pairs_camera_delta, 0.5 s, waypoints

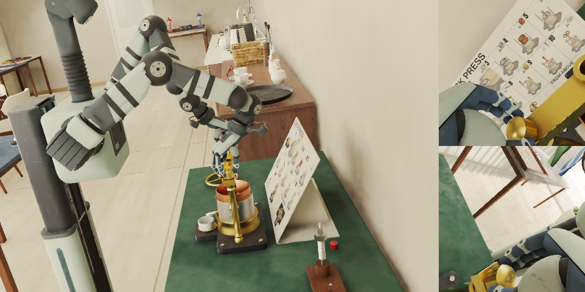R 25 74 1235, 15 93 35, -94 24 -26, 23, tips 13 20 105, 20 54 106, 5 56 106, -9 34 55. L 28 6 1424, 15 93 35, -98 17 -2, 22, tips 13 -23 104, 20 -56 105, 5 -57 106, -8 -34 53. Base. Camera 759, -15 -93 -34

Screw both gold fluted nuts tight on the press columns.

R: position x=+0 y=+1 z=+1 rotation rx=+4.1 ry=+26.8 rz=+9.8 grip=-17 thumb thumb_x=+1 thumb_y=+16 thumb_z=-4 index index_x=-1 index_y=-8 index_z=-2 middle middle_x=-1 middle_y=-9 middle_z=-3 ring ring_x=+0 ring_y=+0 ring_z=-4 | L: position x=+0 y=+0 z=+1 rotation rx=+4.6 ry=+27.4 rz=+10.3 grip=-16 thumb thumb_x=+1 thumb_y=-17 thumb_z=-5 index index_x=-1 index_y=+9 index_z=-2 middle middle_x=+0 middle_y=+12 middle_z=-4 ring ring_x=+0 ring_y=+0 ring_z=-4 | base forward=+0 left=+0 turn_left=+0.0
